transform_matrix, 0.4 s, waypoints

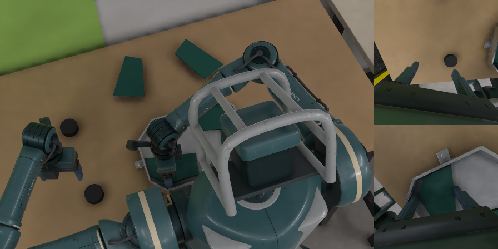R 288 119 27, 0 0 -100, 98 -20 0, 87. L 313 390 131, 0 0 -100, -32 -95 0, 83. Base. Camera -300 235 1329, 47 -14 -87, -32 -95 -2
right matrix: 0.198 0.980 0.003 0.288 0.980 -0.198 -0.003 0.119 -0.003 0.004 -1.000 0.027; gripper: 0.087
left matrix: 0.946 -0.324 0.001 0.313 -0.324 -0.946 -0.001 0.390 0.001 0.001 -1.000 0.131; gripper: 0.083
base: 0.000 0.000 0.000

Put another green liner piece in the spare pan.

right matrix: 0.198 0.980 0.003 0.289 0.980 -0.198 -0.004 0.118 -0.003 0.004 -1.000 0.026; gripper: 0.082
left matrix: 0.946 -0.324 0.001 0.313 -0.324 -0.946 -0.001 0.389 0.001 0.001 -1.000 0.131
